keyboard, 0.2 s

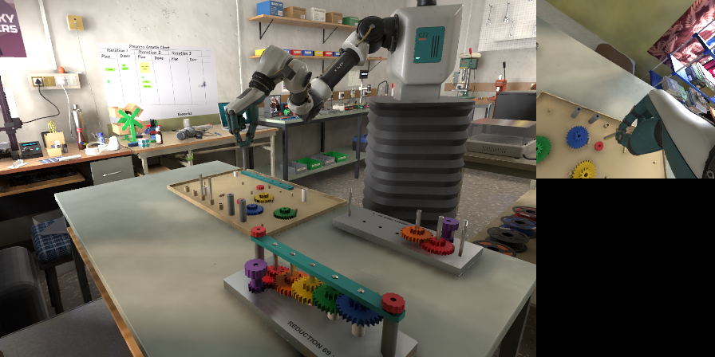R -69 155 822, -1 100 0, -89 -1 -46, 0, tips 16 37 124, 17 53 125, 6 45 63, -10 43 56, -22 42 51. Base. Camera 1160, -1 30 95, 100 3 0

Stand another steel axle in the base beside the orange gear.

> d31 s21 q4
